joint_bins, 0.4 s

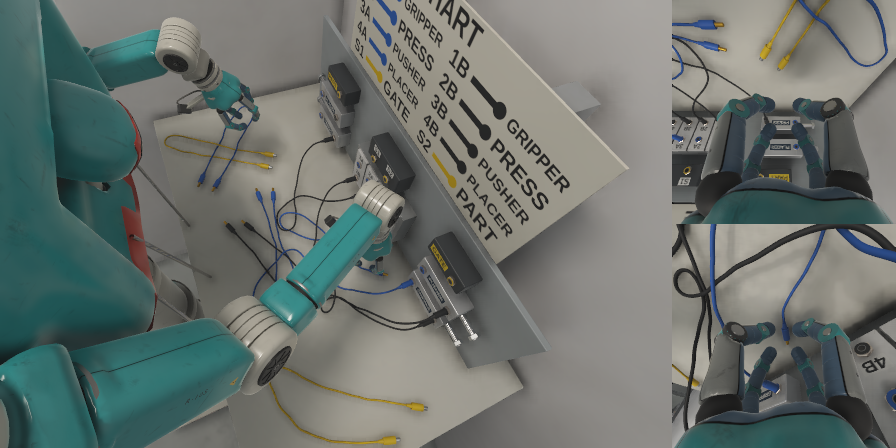R joints 30 -3 -19 66 3 -92 28, 474 -122 68, 7 -7 -99, 100 0 7, 30, tips 0 -22 123, 22 0 123, 0 21 123, -22 0 123. L joints -9 26 -18 132 11 -91 -17, 333 280 162, 43 -1 -90, -64 70 -31, 31, tips 0 22 123, 22 0 123, 0 -22 123, -22 0 123. Torso joints 681. Base. Camera 237 -331 764, 26 40 -88, 91 -40 9

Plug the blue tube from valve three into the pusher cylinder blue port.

130 130 125 116 127 143 121 61 128 128 128 128 128 128 128 128 128 128 128 128 128 128 128 128 128 128 128 63 128 128 128 128 128 128 128 128 128 128 128 128 128 128 128 128
